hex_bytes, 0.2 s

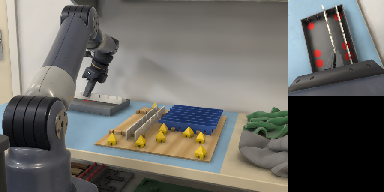R -225 323 1367, -40 90 16, 39 1 92, 3. Base. Camera 1171, 0 23 97, 100 -2 0

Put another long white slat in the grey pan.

7F980380B800800800FF8800800800
